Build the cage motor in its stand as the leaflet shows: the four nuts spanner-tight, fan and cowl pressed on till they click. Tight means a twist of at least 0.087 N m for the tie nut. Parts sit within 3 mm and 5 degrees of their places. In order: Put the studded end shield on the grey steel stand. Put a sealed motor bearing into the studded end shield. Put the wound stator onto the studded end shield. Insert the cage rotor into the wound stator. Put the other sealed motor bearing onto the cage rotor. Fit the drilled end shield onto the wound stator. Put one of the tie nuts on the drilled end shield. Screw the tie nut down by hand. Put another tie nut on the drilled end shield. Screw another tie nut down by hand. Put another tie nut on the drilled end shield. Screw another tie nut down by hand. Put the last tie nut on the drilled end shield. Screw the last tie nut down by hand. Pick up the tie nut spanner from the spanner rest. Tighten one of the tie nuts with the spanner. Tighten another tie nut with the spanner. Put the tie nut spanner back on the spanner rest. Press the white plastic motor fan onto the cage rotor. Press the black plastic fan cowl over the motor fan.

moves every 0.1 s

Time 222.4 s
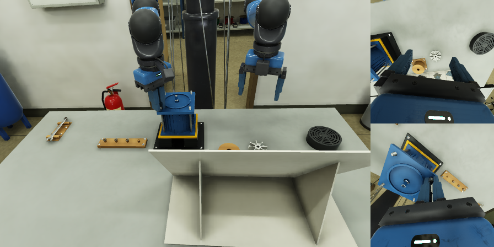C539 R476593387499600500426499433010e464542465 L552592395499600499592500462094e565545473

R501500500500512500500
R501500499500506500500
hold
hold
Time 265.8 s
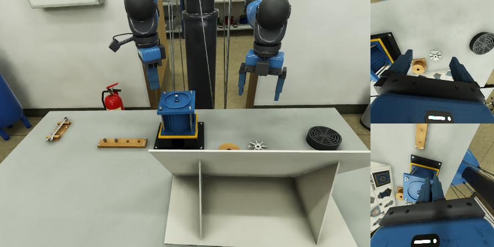C539 R473585404500600501461499592009e461546481 L552592395499600499592500462094e565545473

R513503506500485500500
R508509503500488500500
R503513501500492500500
R500511500500495499500
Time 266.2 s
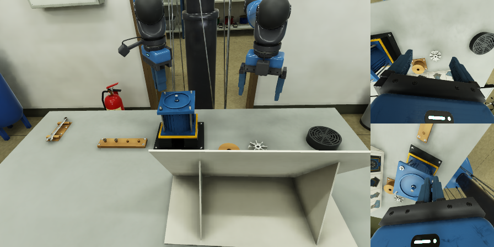C539 R476587406499600501445499584009e462546482 L552592395499600499592500462094e565545473

R500507500
R500503500500499500500
hold
hold
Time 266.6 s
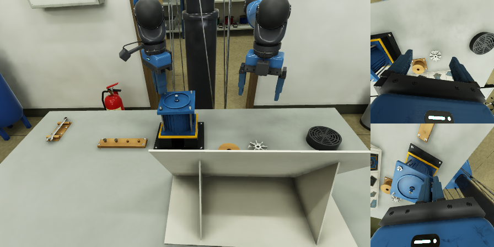C539 R476590406500600501442499582009e462546483 L552592395499600499592500462094e565545473

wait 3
R501500501
R501501501
R501502501
hold
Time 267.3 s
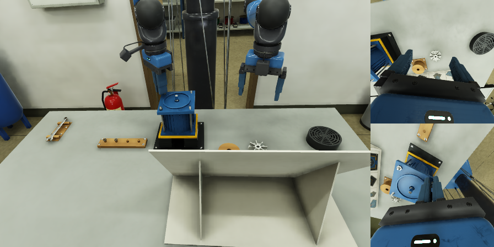C539 R477590406500600501442499582009e462546483 L552592395499600499592500462094e565545473

R500501500
R500501500
R500501500
hold
